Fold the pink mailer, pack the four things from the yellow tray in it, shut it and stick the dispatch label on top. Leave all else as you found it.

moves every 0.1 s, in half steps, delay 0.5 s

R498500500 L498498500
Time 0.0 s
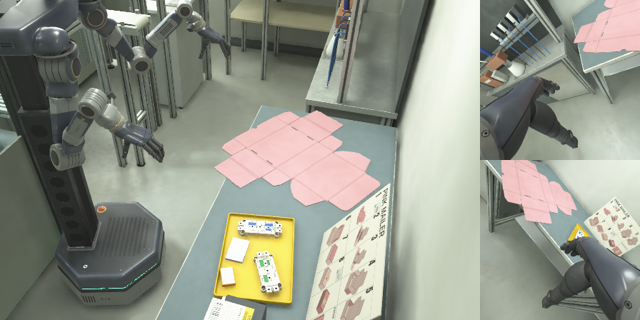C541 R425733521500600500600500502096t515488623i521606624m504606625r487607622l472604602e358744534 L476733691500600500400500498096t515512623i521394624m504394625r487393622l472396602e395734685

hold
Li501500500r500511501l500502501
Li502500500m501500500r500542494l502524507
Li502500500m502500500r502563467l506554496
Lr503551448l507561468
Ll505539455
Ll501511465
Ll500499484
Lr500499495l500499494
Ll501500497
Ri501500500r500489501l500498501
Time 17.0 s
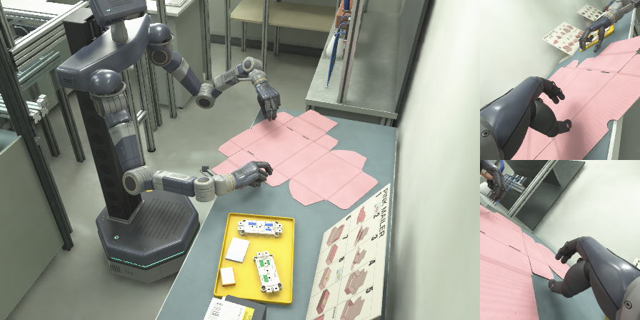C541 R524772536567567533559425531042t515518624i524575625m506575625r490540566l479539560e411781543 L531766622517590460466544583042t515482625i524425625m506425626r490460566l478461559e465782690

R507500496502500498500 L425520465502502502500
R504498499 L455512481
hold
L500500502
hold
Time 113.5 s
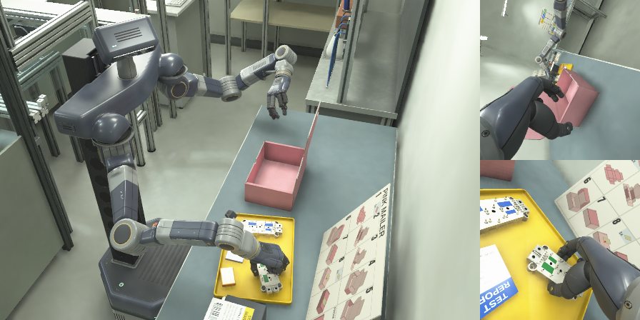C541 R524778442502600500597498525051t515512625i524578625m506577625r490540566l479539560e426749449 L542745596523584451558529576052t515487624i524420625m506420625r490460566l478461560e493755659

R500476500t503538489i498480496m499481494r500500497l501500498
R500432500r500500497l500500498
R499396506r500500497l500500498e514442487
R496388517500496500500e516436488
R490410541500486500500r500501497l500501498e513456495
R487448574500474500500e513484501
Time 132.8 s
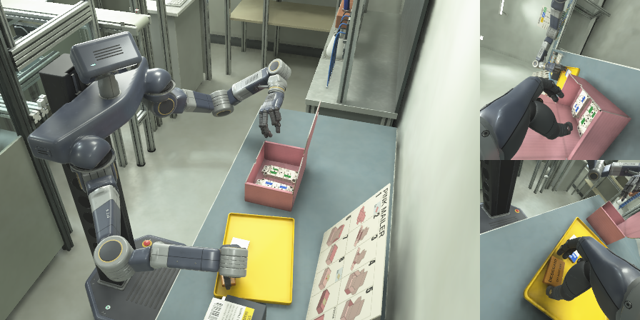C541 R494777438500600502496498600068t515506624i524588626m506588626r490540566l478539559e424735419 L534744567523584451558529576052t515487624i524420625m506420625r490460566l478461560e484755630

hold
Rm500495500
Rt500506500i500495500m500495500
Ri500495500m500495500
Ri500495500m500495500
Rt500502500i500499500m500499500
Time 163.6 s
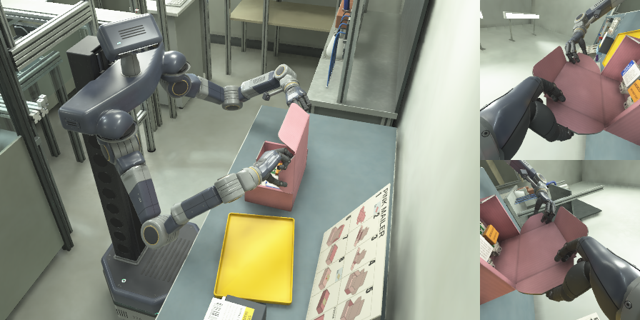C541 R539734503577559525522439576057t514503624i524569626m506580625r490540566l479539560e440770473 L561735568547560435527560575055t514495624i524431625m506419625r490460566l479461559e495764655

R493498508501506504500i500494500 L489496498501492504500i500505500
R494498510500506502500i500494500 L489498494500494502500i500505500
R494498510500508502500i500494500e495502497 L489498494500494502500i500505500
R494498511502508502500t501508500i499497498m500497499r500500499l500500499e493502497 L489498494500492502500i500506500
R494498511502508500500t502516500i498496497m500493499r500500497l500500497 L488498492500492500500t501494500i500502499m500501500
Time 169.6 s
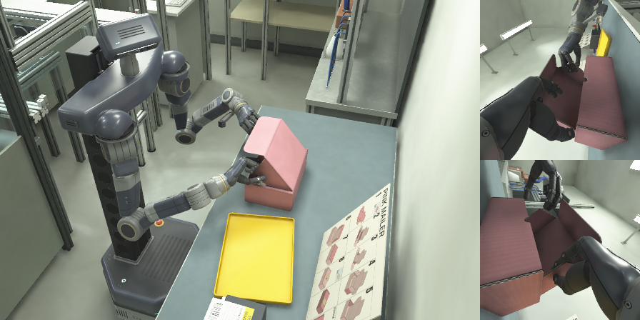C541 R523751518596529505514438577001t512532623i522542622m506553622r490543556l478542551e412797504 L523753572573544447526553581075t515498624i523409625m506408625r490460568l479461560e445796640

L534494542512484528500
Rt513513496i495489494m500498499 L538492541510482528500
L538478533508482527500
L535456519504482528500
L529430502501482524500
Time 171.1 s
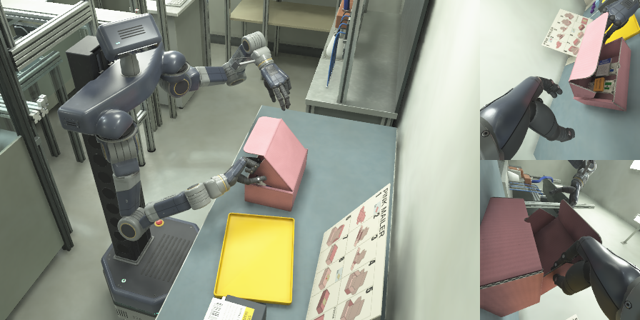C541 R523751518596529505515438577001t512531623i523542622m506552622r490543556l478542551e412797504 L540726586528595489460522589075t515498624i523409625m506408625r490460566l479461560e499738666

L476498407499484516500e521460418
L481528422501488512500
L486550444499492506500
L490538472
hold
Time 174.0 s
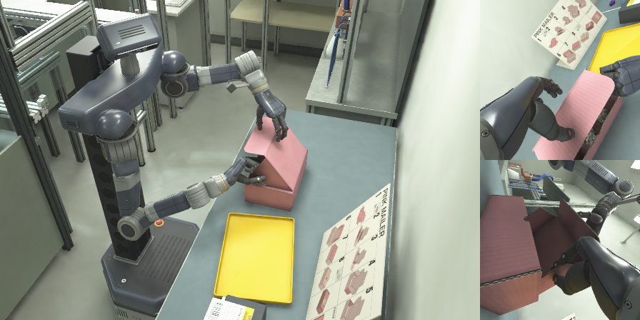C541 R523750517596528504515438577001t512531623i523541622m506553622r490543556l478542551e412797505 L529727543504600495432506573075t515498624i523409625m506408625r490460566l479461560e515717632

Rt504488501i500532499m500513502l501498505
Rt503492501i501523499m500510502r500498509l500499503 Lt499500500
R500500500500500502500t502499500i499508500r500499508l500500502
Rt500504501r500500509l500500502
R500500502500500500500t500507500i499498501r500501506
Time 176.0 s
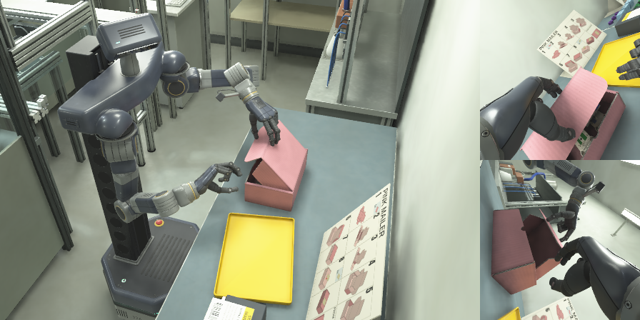C541 R500751506595531502521432570033t515522624i523571625m506571625r490540566l479539560e404799526 L525736544520595476441532574076t516499624i524408625m506408625r490460566l479461560e512731643

R486500399509510502500 L502532498490524484500
R486500399509510502500 L499536496497522486500t499495500
R484498399511510502500 L498534492513514495500t498494501e504484507
R484498399511510502500 L496526491523506501500t498494501r500500501e525462495
R484500399509510502500 Lt497494501e519472492
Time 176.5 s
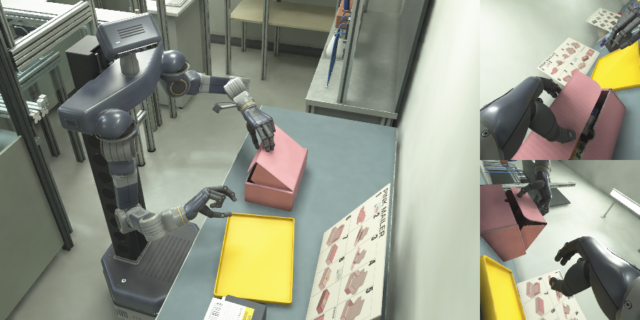C541 R495751478595532497527425560033t515522624i523571625m506571625r490540566l479539560e406798512 L524744544530585456463553576078t516501624i524408625m506408625r490460566l479461560e503750654

R485498401509510502500 L498506498506502501500t497494500i500503500
R485496401511510502500 L500504500t496493500
R485498401511510502500 Li501504501
R485498401509510502500e498464443 L502502500502500500500
R485498401509510502500e496460444 Lt495494500i502505501
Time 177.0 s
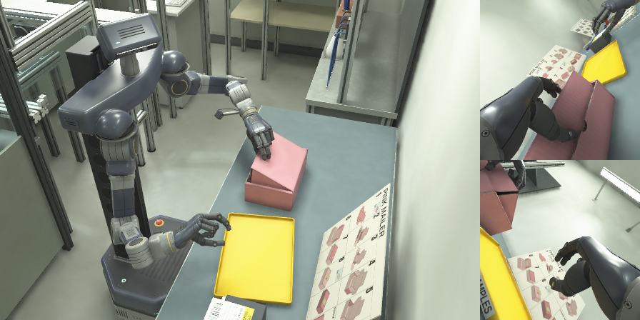C541 R491751449594534492534420550033t515522624i523571625m506571625r490540566l479539560e406794495 L523751542530585458476550583077t517500624i523406625m506408625r490460566l479461560e500752658

R485498401509510502500e500456445
R484500409511510502500e502460453 Li501505501
R479506431517516502500 L500504500t494494500i501505501
R472512457521520504500 Li501505501
R468516484524522505500
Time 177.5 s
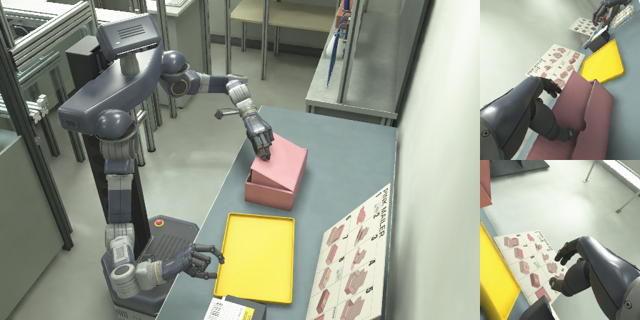C541 R487750421592537487539417540033t515522624i523571625m506571625r490540566l479539560e406786479 L523751542530586458476549584076t517499624i523407625m506408625r490460566l479461560e500750658

R466520505526524507500
R470522513526524505500
R476524511526524505500
R488530509526524505500
R497532505521520504500 Lt494494501i501505500
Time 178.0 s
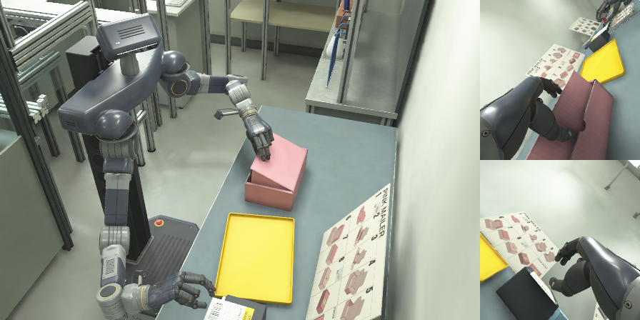C541 R480753401588543481546413517033t515522624i523571625m506571625r490540566l479539560e404780472 L522751542530586458476549584075t516498624i523408626m506408625r490460566l479461560e500751658

R500518502511510502500
R500504502502504502500
L502502500t495497500i501504500
R498498502500500500500 Lt499496500i500503500m500503500r500500499l500500499
L500502502504500501500t500495500i500504500
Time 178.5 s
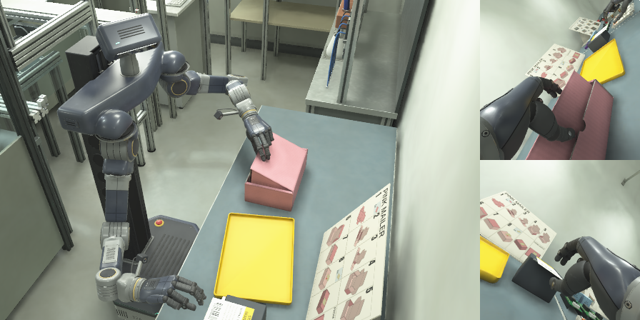C541 R474761403582551474550414487033t515522624i523571625m506571625r490540566l479539560e401788483 L522751542530586458476549584075t515498624i523408626m506408625r490460566l479461560e500751658

L495506503510494506500t500497500i500502500m500501500
L489508504516486509500t499501499i500500501m500497500r500500501
L489508504519484510500t499503499i500499500m500495500l500500501
L487512505517484511500
L487520505517486511500
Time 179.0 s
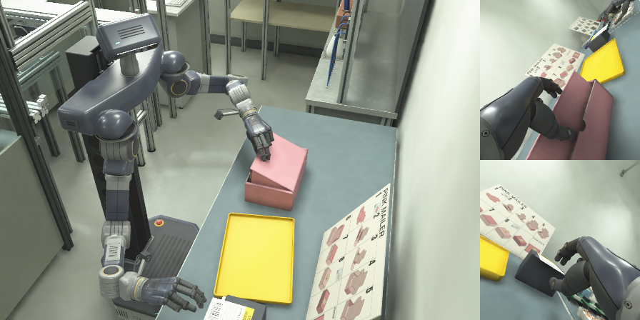C541 R474762403580553473550415483033t515522624i523571625m506571625r490540566l479539560e401789485 L523751542529586459476549584074t515498625i524408625m506410625r490460566l479461559e501750658

L487526505517488511500t500501500i500501501
L493524504514492509500i500502501
L496518501513498505500i500503501
L496516501513500503500i500504501
L496514501511500504500
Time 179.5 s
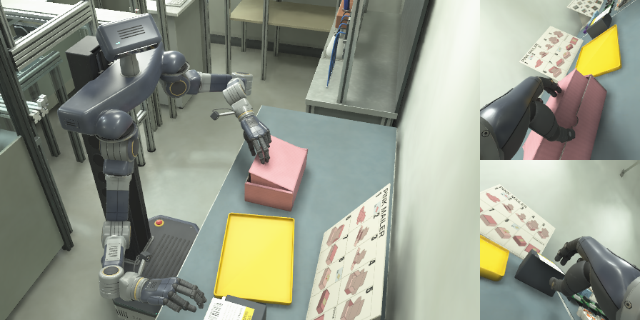C541 R474762403580553473550415483033t515522624i523571625m506571625r490540566l479539560e401789485 L520754544526593474461534586079t515500624i524404625m506406625r490460566l479461560e506745653

L498508500i500504500
Li500505500
hold
hold
R525500495 L509468512502502502500t500493500i500509500m500506500
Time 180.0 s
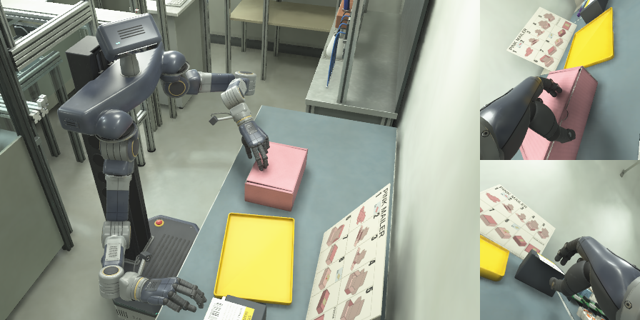C541 R474762403580553473550415483033t515522624i523571625m506571625r490540566l479539560e401789485 L518760544521597488456521587080t515500624i524404625m506406625r490460566l479461560e509741647

R548502486500498500500 L523440522505506505500t500487500i500514500m500512500
R541502489 L544446535508512509500t500488500i500506500m500512500
R522500495 L560470550512516510500t500495500i500505500m500505500e492476528
R512498497 L568480559513518512500i500501500
R508498500 L568484561513518512500t500493500i500506500m500503500r500500499l500499499
R506500501e497500495 L570486559515518511500t500498500i500502500m500502500r499500500
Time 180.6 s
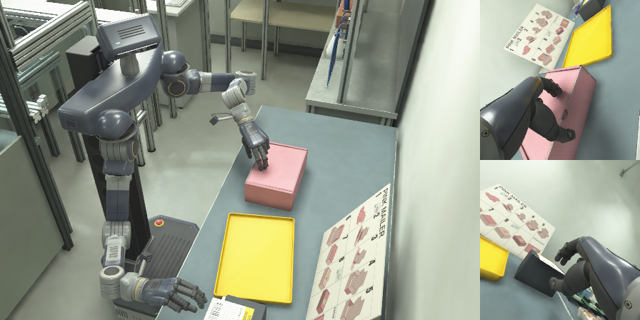C541 R477762403581553473550415483033t515522624i523571625m506571625r490540566l479539560e402789485 L519758545519598490456518588076t515499624i524410625m506407625r490460566l479461560e510739647

L570486557515518511500t500492500i500504500m500505500r500500499
R498498500 L570486557515520511500t500502500i500499500m500501500r500500501
L563488554512518510500l501501501
L538492533508510507500e507476486
L511496512m500499500
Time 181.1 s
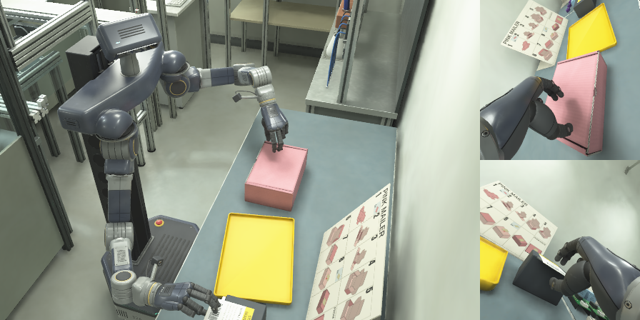C541 R484763400581553474550415484033t515522624i523571625m506571625r490540566l479539560e405787482 L535749558509600498468504595055t515488624i524419625m506418625r490460566l479461560e508733652

Lr500500499
hold
hold
hold
hold
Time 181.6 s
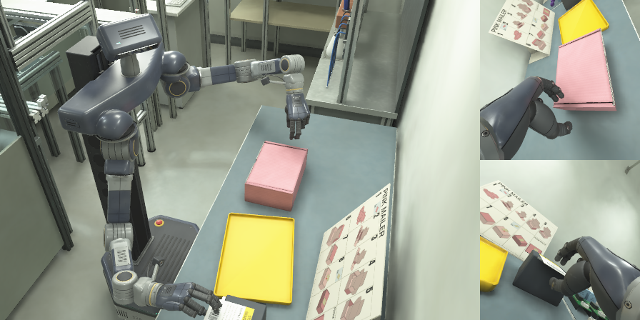C541 R484763400581553474550415484033t515522624i523571625m506571625r490540566l479539560e404787481 L551746571499600509483491598051t515486624i524420625m506420625r490460567l479461560e510727649

L498500500
hold
R500498502
hold
R498498502
Rt500504500i500495500m500496500
hold
Rt500504500i500495500m500495500
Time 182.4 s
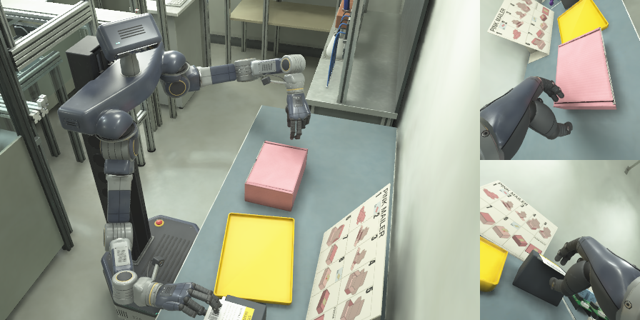C541 R484763400581553474550415483033t515522624i523571625m506571625r490540566l479539560e404787481 L551746571500600510483490598052t515487624i524420625m506420625r490460566l479461560e510727649

Rt500504500i500495500m500495500
Rt500504500i500495500m500496500
Rt500504500i500495500m500495500
Rt500504500i500495500m500495500
Rt500504500i500495500m500495500
Rt500504500i500495500m500495500
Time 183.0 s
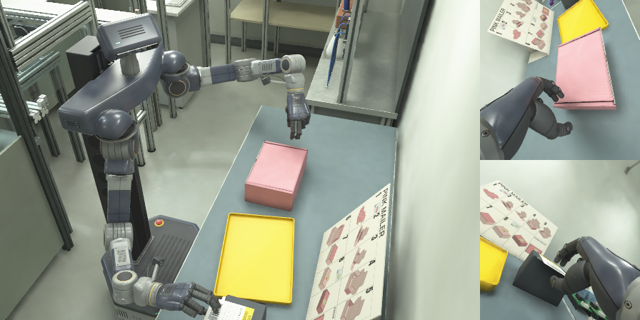C541 R484763400581553474550415484025t515526624i523566625m506567625r490540566l479539560e404787481 L551746571500600510483490598052t515487624i524420625m506420625r490460566l479461560e510727649

Rt500504500i500495500m500495500
Rt500504500i500495500m500495500
Rt500504500m500495500
Rt500504500i500500499m500500499
Rt500502500i500499499m500498499
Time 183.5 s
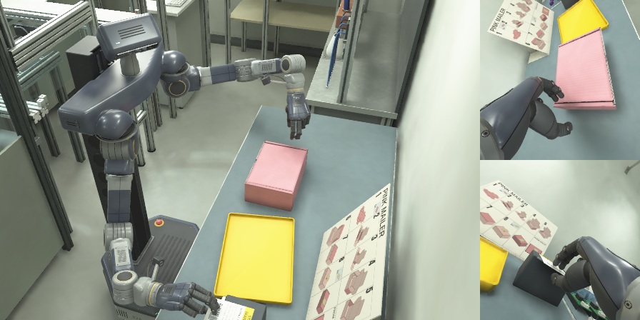C541 R484763400581553474550415484011t515533624i524558625m506558625r490540566l479539560e404787481 L551746571500600510483490598052t515487624i524420625m506420625r490460566l479461560e510727649

Rt500505498i499495498m500496498r500500499
Rt500508497i498492498m500494498r500500497l500500498
Rt501512496i498492498m499493497l501500497
Rr500500497
R497494503t501509497m499493497r500500497l501501497
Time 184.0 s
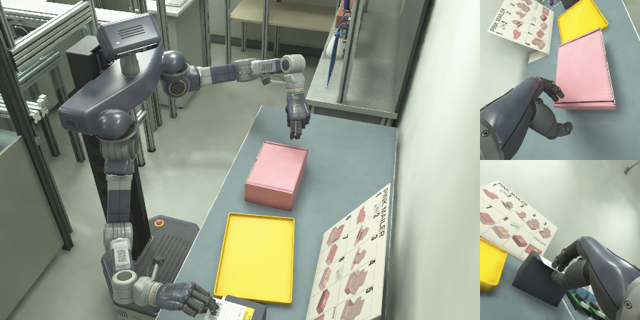C541 R484763400581553474550415484004t515536625i524554626m506555626r490540566l479539560e404787481 L551746571500600510483490598052t515487624i524420625m506420625r490460566l479461560e510727649

R491480504r500500497
R483468506r500500497l500500498
R475462509r500500497l500500498
R468448513t501508497i499494498l500500498
R460428515r500501497l500501498
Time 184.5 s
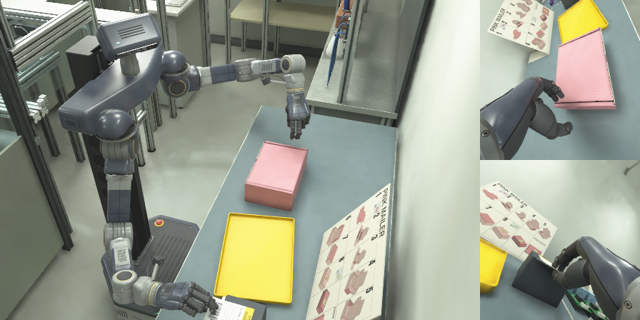C541 R484762400581552474550415484000t515539624i524553626m506554625r490540564l479539557e404787481 L551746571500600510483490598052t515487624i524420625m506420625r490460566l479461560e510727649

R452416516l500501498 L500500502
R451412521e470478476
R468424540
R496446568r500501499l500501499
R521470588
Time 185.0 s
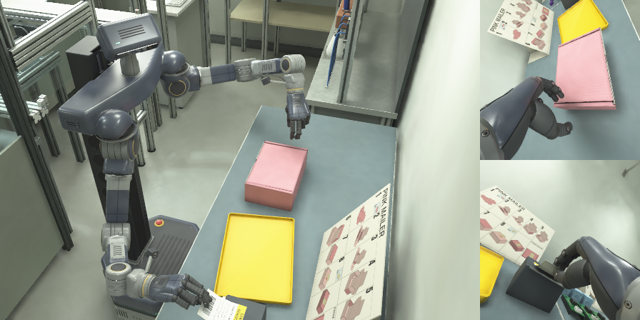C541 R480754402581553474550415484000t515540623i523551625m506551625r490540559l479540553e402786480 L551746571500600510483490598052t515487624i524420625m506420625r490460566l479461560e510727649

R536488592
R543496595r499502499
R543498595e510526539
R541500595
R541498594
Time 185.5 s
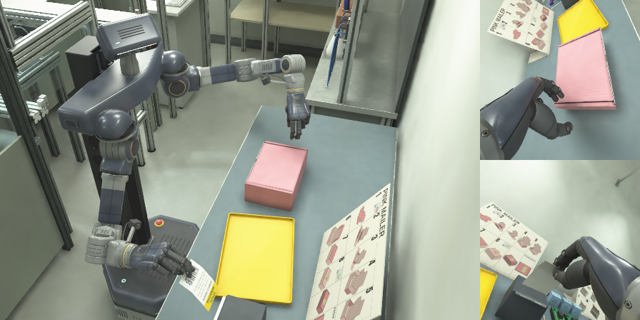C541 R472733414581553473550415484000t515539623i524550625m506551625r490541557l478541551e397784479 L551746571500600510483490598052t515487624i524420625m506420625r490460566l479461560e510727649

R543498595
R543500593
R541500594
R541498594
R541498594 L497498503
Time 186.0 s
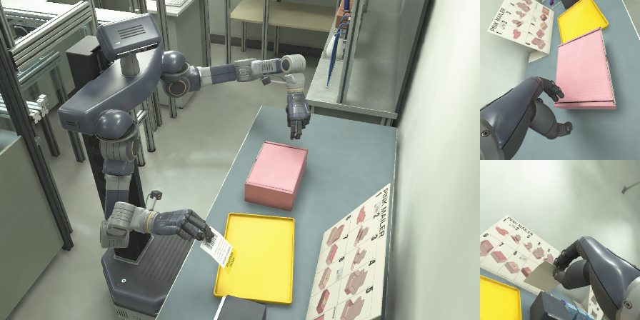C541 R483733437581553473550415483000t515539623i524550625m506551625r490543556l478542551e400790488 L551746571500600510483490598052t515487624i524420625m506420625r490460566l479461560e510727649

R543500593
R543500593e526502509
R541498594
R540498592
R540500592
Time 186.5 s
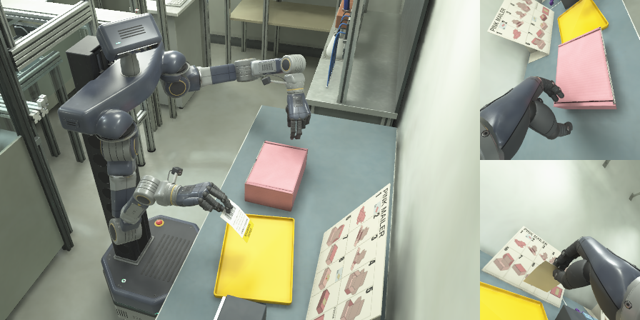C541 R495733463581553474550415483000t515539623i524550625m506551625r490543556l478542551e406795497 L551746572500600510483490598052t515487624i524420625m506420625r490460566l479461560e510727649

R540500592
R542498591
R541498594e568480493
R540498592e571478497
R540498592e573476509
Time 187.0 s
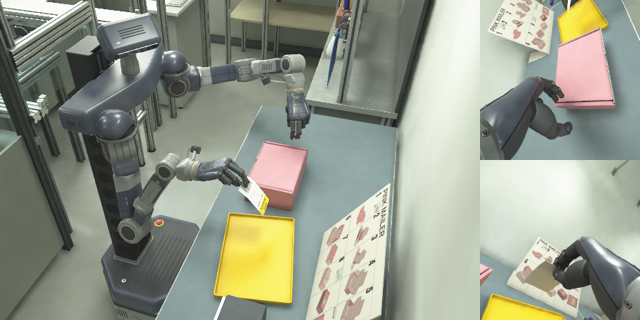C541 R508733489581553474551415483000t515539623i524550625m506551625r490543556l478542551e415795500 L551746572500600510483490598052t515487624i524420625m506420625r490460566l479461560e510727649

R541498594e575472516
R541498594e573470523
R540498592500498498500e568468530
R531498569
R513498532 L498498500
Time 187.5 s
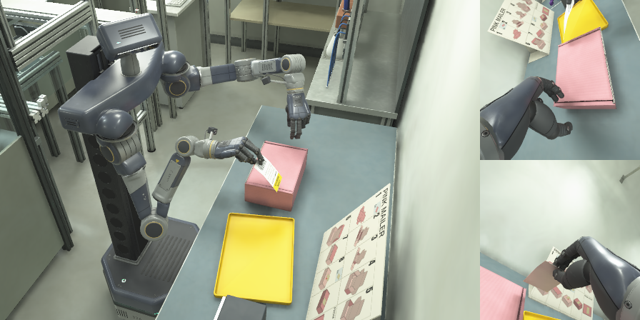C541 R520733514580553474551415483000t515539623i524550625m506551625r490543556l478542551e432791499 L551746572500600510483490598052t515487624i524420625m506420625r490460566l479461560e510727649

R499498506500500500500
hold
R497500497
hold
hold
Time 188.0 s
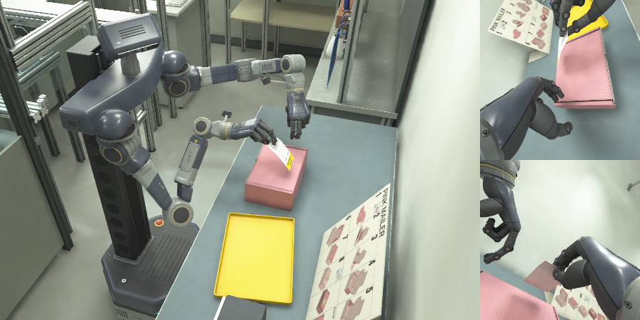C541 R532733539581553474550415484000t515539623i524550625m506551625r490543556l478542551e451783506 L552746572500600510483490598052t515487624i524420625m506420625r490460566l479461560e510727649

L495498497
Rm500497499
hold
hold
R503518497
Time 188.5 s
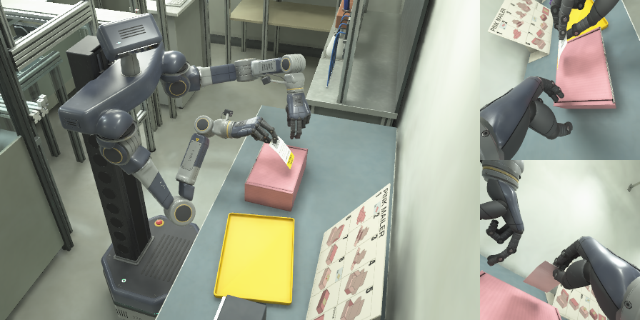C541 R532733539581553474550415484000t515539623i524550625m506551625r490543556l478542551e451783506 L551746572500600510483490598052t515487624i524420625m506420625r490460566l479461560e510727649

R509536496
R507544494
R499544496 L497500495
R488542503 L493502469500498498500
R478540505 L489506441
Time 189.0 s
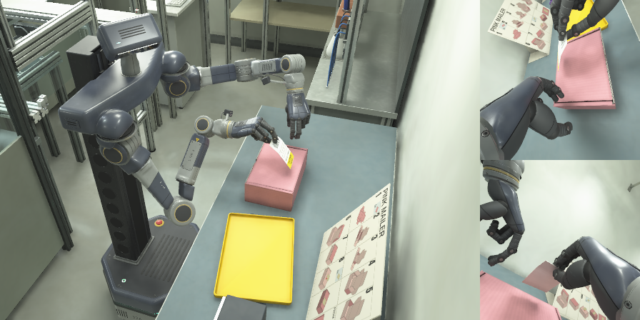C541 R532734539581553474550415484000t515539623i524550625m506552625r490543556l478542551e450784506 L551746572500600510483490598052t515487624i524420625m506420625r490460566l479461560e510727649

R477538505 L489508429
R477538505 L489510429e516492450
R478540505 L483514432e511494457
R480538504 L476518438500498500500
R487524505500498500500 L470522439
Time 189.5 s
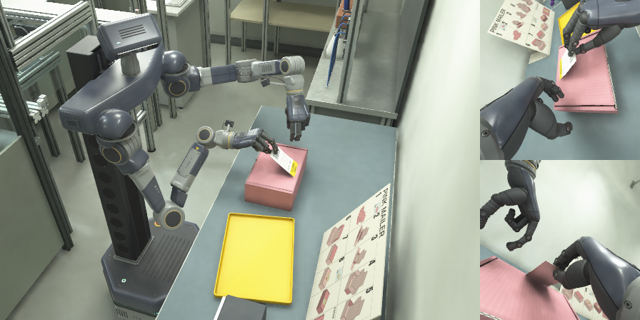C541 R532745539581553474550415484000t515539623i524550625m506552625r490543556l478542551e442789506 L551747567500600509482491598052t515487624i524420625m506420625r490460566l479461560e511727648

L470526445
L479526468
L490522492
L496520501
L498522502
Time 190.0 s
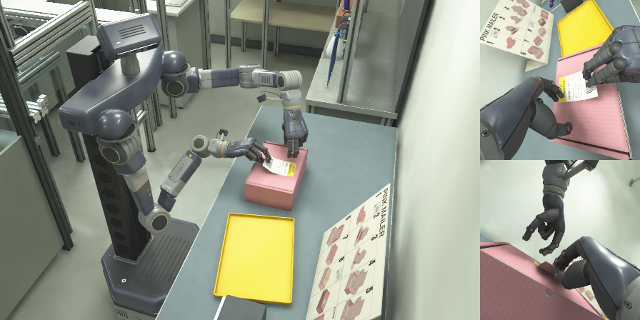C541 R527756540581553474550415484000t515539623i524550625m506552625r490543556l478542551e428795509 L546751549500600510481490598052t515487624i524420625m506420625r490460566l479461560e514726635

L497524503e499510504
L497528503e499508504
L497530505i500497501
Lm500498501
Lm501497502
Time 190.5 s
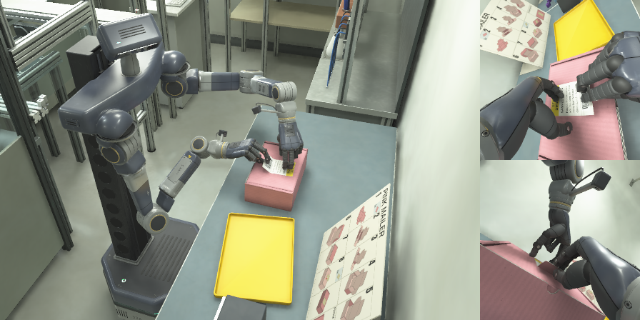C541 R526756541581553475550415484000t515539623i524550625m506551625r490543556l478542551e427795509 L543757543500600509481491598051t515487624i524421625m506420625r490460566l479461560e515730631

Li501495502
Lm501496502
Li501494502
R501500496 Lm501495502
R501502496 L499530504511502502500i501493501
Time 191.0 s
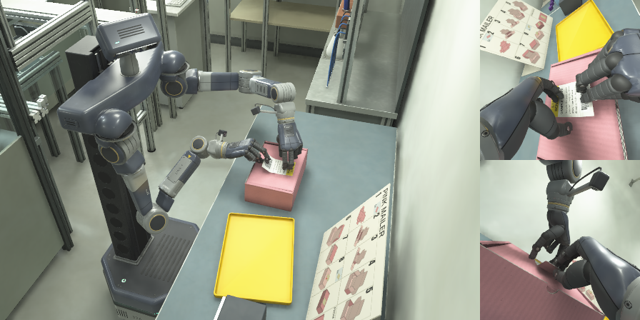C541 R526756541581553475550415484000t515539623i524550625m506551625r490543556l478542551e427795509 L542758542501600506481494598050t515487624i523422624m506422624r490460566l479461560e514731633

R501502496 L498530502
Li501493500m501495501
Li501492500
Lm500494501
R501500496t500504499i499497499m500498499 Lm500494502
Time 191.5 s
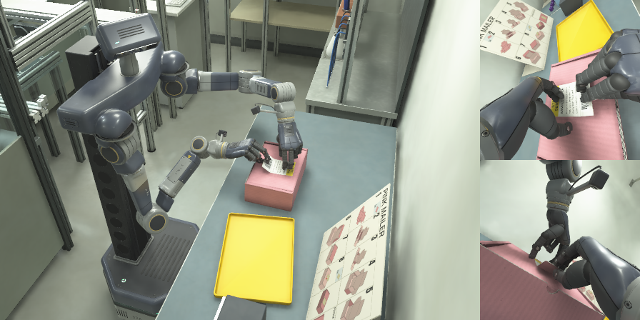C541 R526756541581553475550415484000t515539623i524550625m506551625r490543556l478542551e427795509 L542758543501600505481495598051t515487624i524422626m506421625r490460566l479461560e514731633

R501498496t499500500i500499500m500499500 Li501492501
Rt500498500i500502500m500502500 Li501492501
R503496495t500497500i500503500m500503500 Li501491501
Rt500496500i500504500m500505500
R502496498t499491500i500513500m500511500r500499502l500499501 Lm500494502
R500496498t499486500i500514500m500512500r501497503l501498505
